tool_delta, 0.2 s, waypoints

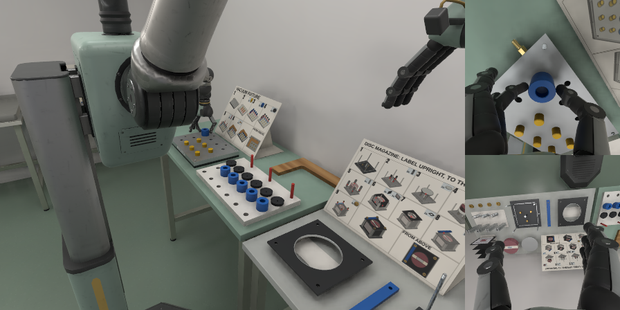R 312 122 400, 0 100 0, -50 0 87, 126, tips 0 -75 145, 23 74 147, 0 74 147, -23 74 147. L -147 581 1475, -1 100 0, 97 1 -26, 45, tips 0 32 144, 23 -78 145, 0 -31 146, -23 -79 144. Base. Camera 622, 0 45 89, 100 -1 0

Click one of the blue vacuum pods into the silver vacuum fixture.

R500500500500500500500 L499500488500500500511t500507501i500483490m500495501r500483490 B500500500
